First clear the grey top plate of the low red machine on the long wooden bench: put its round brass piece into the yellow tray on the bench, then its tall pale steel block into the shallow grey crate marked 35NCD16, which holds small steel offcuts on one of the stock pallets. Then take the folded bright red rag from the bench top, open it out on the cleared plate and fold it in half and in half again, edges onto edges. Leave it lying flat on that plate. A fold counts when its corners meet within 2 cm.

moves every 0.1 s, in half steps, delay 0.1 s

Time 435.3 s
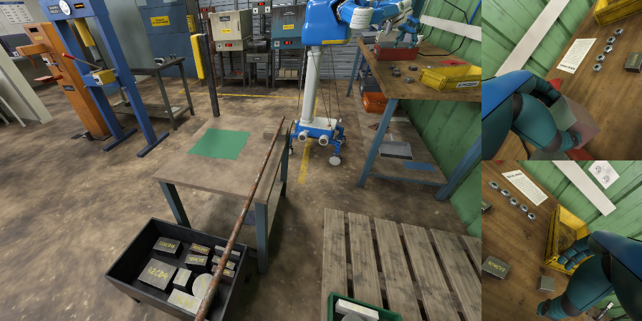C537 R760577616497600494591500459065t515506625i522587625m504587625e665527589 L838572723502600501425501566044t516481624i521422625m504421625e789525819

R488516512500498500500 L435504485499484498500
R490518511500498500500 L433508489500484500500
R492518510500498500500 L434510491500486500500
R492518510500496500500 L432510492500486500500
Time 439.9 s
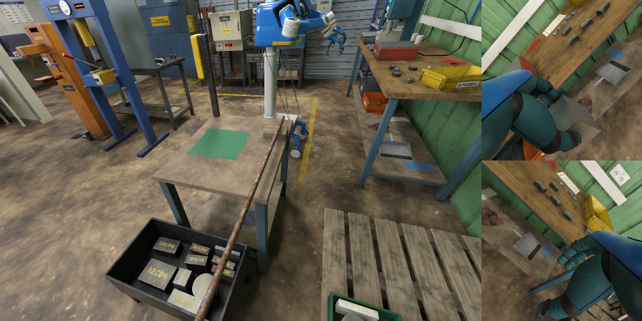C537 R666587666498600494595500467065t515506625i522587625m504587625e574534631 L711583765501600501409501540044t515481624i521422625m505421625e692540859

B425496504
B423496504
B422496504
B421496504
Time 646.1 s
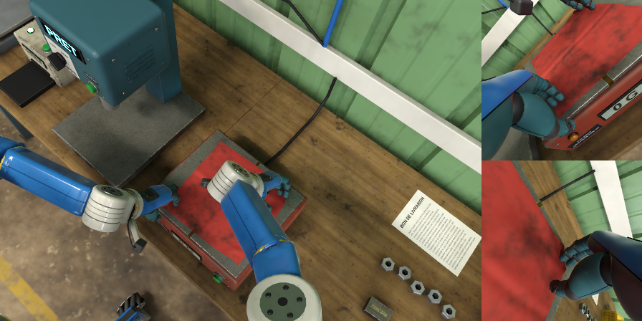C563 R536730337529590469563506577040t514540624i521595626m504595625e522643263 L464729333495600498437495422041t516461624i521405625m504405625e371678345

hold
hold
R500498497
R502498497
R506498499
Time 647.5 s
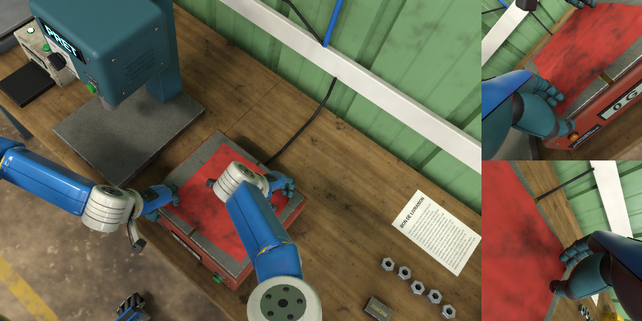C563 R539731338529590469563506577040t514540624i521595626m504595625e522643262 L464729333495600498437495422041t516461624i521405625m504405625e371678345

R501500498
hold
R507500498
R510500497
R511500499
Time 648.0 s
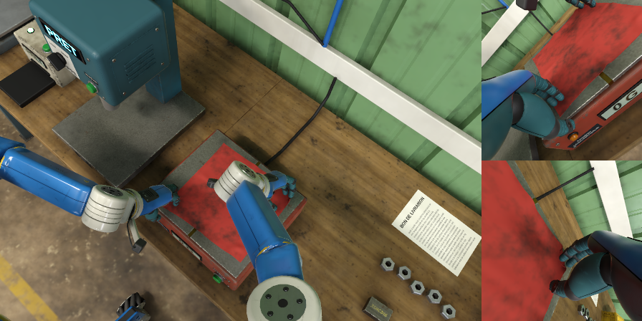C563 R540731338530590469563506577040t514540624i521594626m504595625e522643262 L464729333495600498437495422041t516461624i521405625m504404625e371678345

R511500499
R511500499
R511500499
R511500499
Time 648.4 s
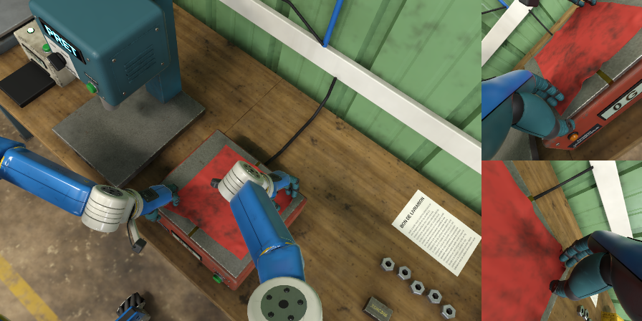C563 R542731338529590469563506577040t514540624i521594626m504595625e523643262 L464729333495600498437495422041t516461624i521405625m504404625e371678345

R513500500
R513502500
R510502500
R507502498
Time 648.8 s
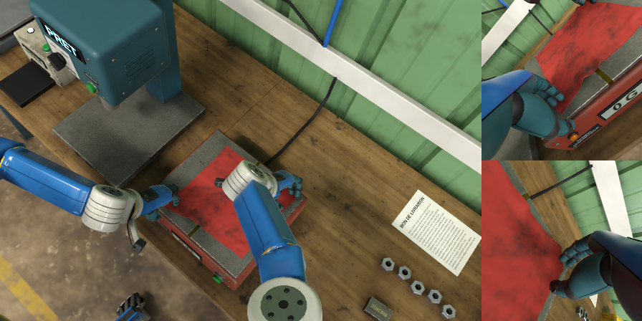C563 R544731338530590469563506577039t514540624i521593626m504595625e523644262 L464729333495600498437495422041t516461624i521405625m504404625e371678345

Ri501503499
hold
Ri502504499
R504500498i502505499
Ri501504500
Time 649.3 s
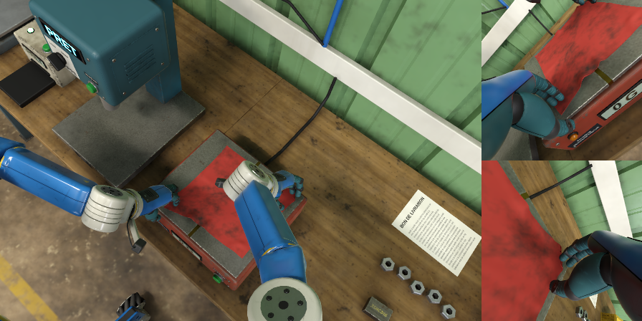C563 R544731338530590469563506577040t514540624i522595625m504595625e523644262 L464729333495600498437495422041t516461624i521405625m504404625e371678345

Ri500501500
Ri499499501
hold
Ri499499500
Ri500499500
hold
hold
hold
R501498498
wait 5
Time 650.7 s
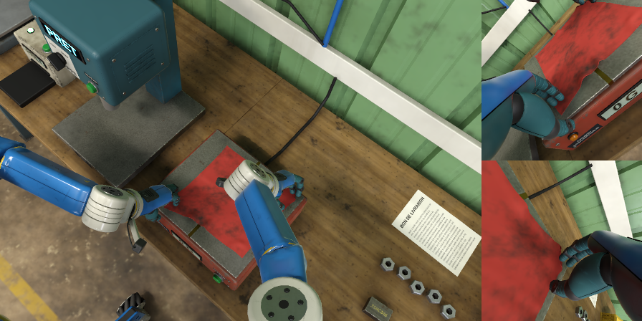C563 R544731338529590469563506577040t514540624i521594626m504595625e523644262 L464729333495600498437495422041t516461624i521405625m504404625e371678345

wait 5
R500498497
hold
hold
R501496498
hold
hold
hold
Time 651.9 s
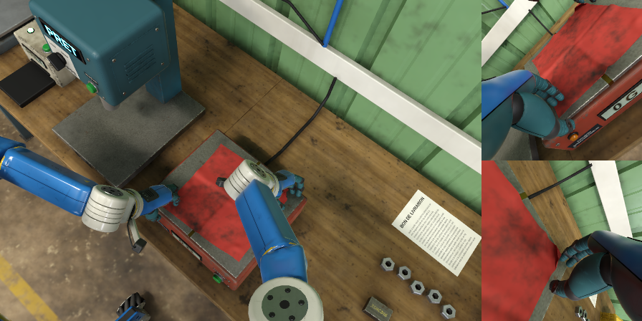C563 R544731338529590469563506577040t514540624i521594626m504595625e523643262 L464729333495600498437495422041t516461624i521405625m504405625e371678345

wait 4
R500494497
R500490497
R501482498
R500476500
R500474500
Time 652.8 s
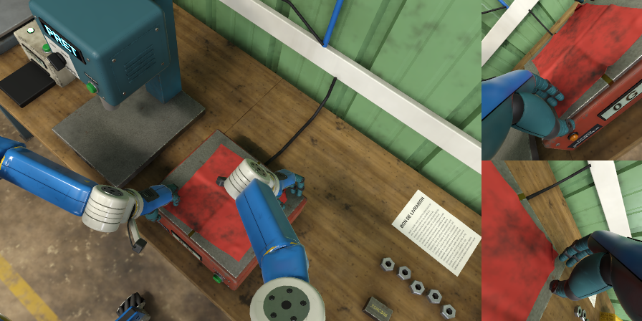C563 R544729338529590469563506577040t514540624i521594626m504595625e523642262 L464729333495600498437495422041t516461624i521405625m504405625e371678345

R499476502500502500500
R500482503504510501500
R501488506510518503500
R499494507513524506500
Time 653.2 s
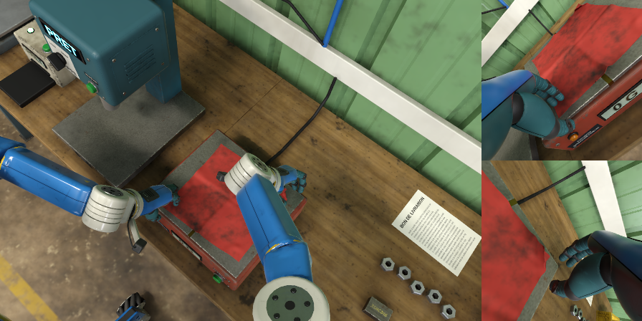C563 R544725339528591469565505576040t514540624i521594626m504595625e524640262 L464729333495600498437495422041t516461624i521405625m504405625e371678345

R500496510513524506500
R500496510512524504500
R498496509512524504500
R498496509512524504500
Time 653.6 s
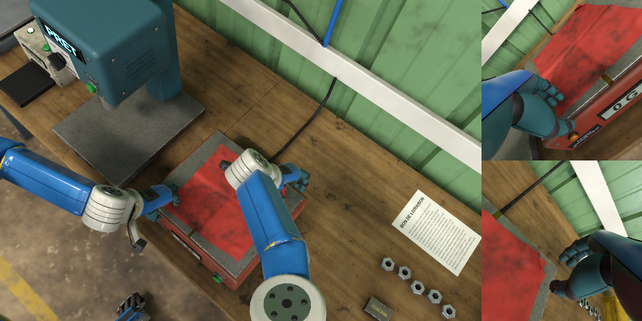C563 R544725340520594473577502564040t514540624i521594626m504595625e522641263 L464729333495600498437495422041t516461624i521405625m504405625e371678345

R498496509512522504500
R499498507512522504500
R499498507513524506500
R499498507513524506500
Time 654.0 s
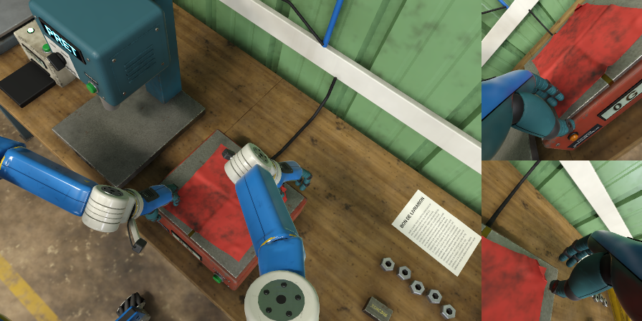C563 R543725342513597478586500551040t514540624i521594626m504595625e521643264 L464729333495600498437495422041t516461624i521405625m504405625e371678345

R498496509512524504500
R498496509512524504500
R498496509512524504500
R499496507512524504500
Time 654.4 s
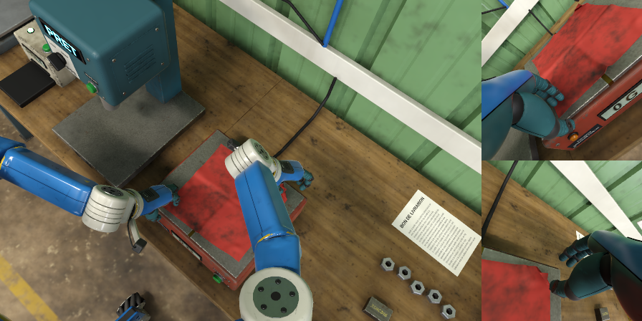C563 R542725344506599485594499535040t514540624i521594626m504595625e519644266 L464729333495600498437495422041t516461624i521405625m504405625e371678345

R499498507512522504500
R499498504510516503500
R499498502507510501500
hold
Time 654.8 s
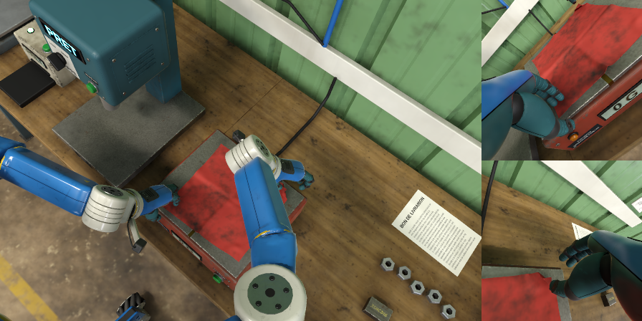C563 R541726345501600493598500521040t514540624i521594626m504595625e517646267 L464729333495600498437495422041t516461624i521405625m504405625e371678345

R500498500502502501500
hold
R500498497500500500500
hold
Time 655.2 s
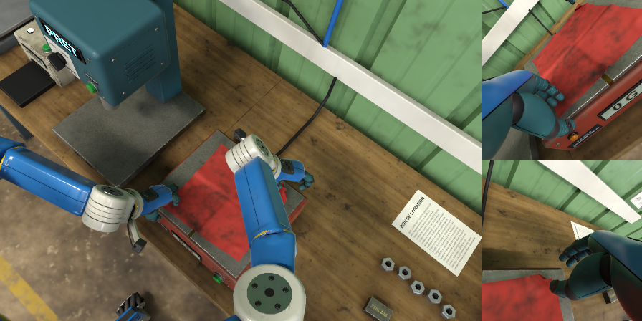C563 R541726346501600494598500518040t514540624i521594626m504595625e517646267 L464729333495600498437495422041t516461624i521405625m504405625e371678345

R500496497
R501498498t501487500i500489500m500488500
R503500500
R506504499i500489499m500488500
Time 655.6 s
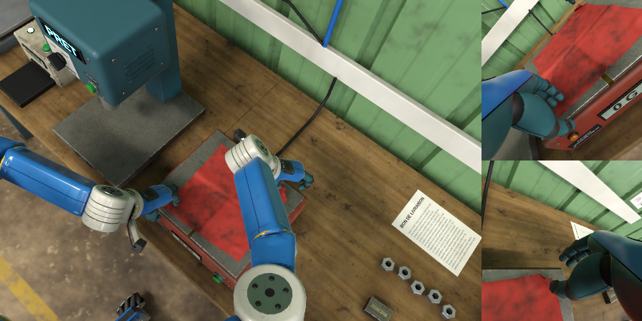C563 R541726346501600494598500518039t514537624i521592626m504592625e517646267 L464729333495600498437495422041t516461624i521405625m504405625e371678345

R508506499i500489500m500488500
R508510499i500488500m500488500
R507512498i500488500m500488500
R504516498t500499500i500499500m500501500
